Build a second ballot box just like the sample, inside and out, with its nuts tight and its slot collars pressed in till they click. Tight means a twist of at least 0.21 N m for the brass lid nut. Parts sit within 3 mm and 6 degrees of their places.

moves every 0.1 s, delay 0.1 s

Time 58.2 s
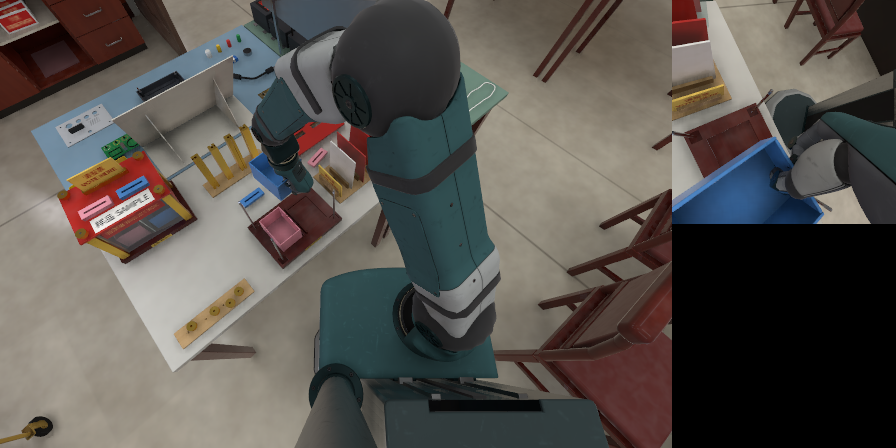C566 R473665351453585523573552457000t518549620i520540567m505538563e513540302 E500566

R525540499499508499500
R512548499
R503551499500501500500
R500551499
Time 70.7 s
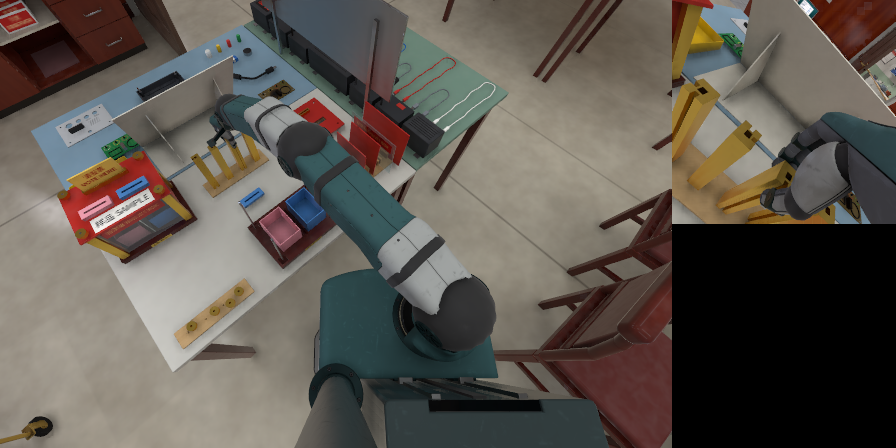C566 R411689409502600502432500573022t515526625i521563626m504563625e486601329 E500566

Rt502518495i500490497m500493498
hold
R500496500
R500489500m501493497
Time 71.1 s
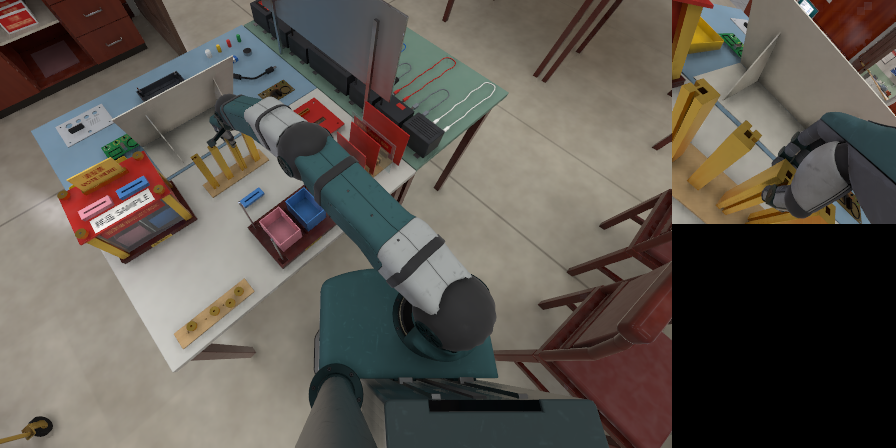C566 R411689409502600502432500573019t515529624i521563625m504562626e486601329 E500566

R500479498i499490496
R501471496
R502467487500499500500
R505469472500497500500
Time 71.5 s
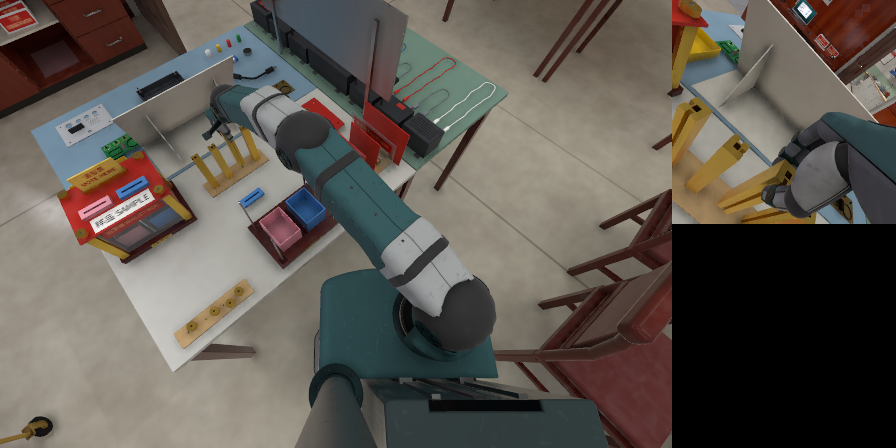C566 R412680408501600502431500573018t516529624i521563625m504562625e487594328 E500566

R507471461500497500500
R509471458499497500500
R509472458499496499500
R510472458499496499500
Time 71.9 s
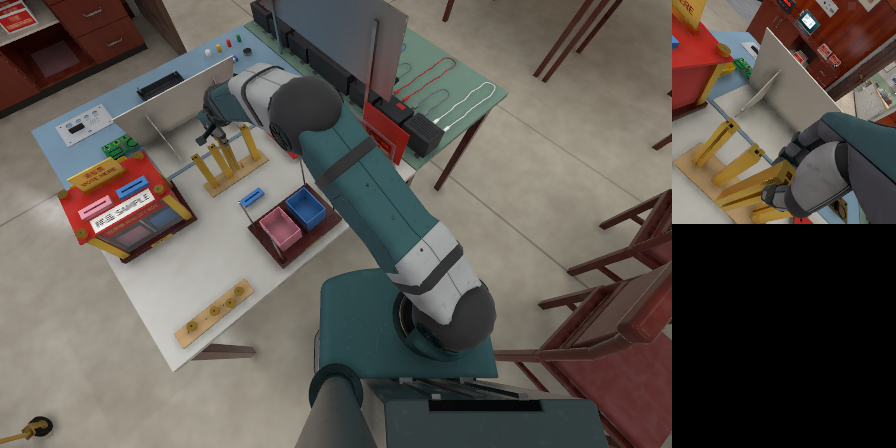C566 R415666389501600502427499569018t516529624i521563625m504562625e491567317 E500566

R511472458499496499500
R512472458500496500500
R513472458500497500500
R513472459499497499500
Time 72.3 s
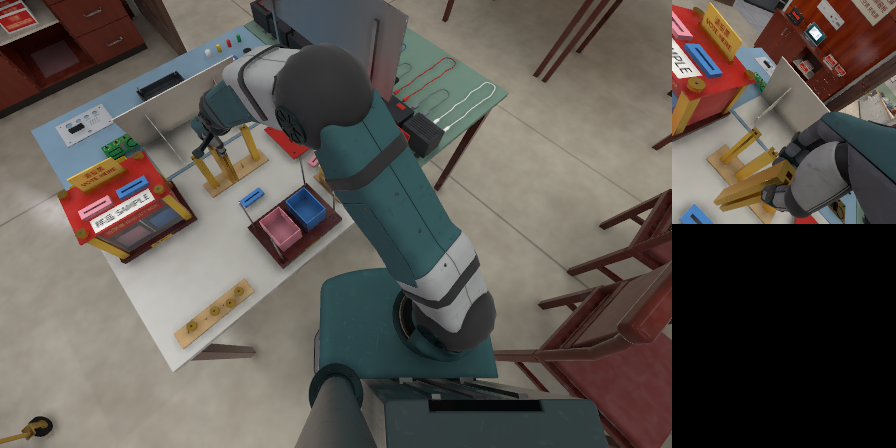C566 R421654371501600503424499565018t516529624i521563625m504562625e498550305 E500566

R514471460499496499500
R515471460499496499500
R516472462499497500500
R515475465499497500500t500517495m500493497
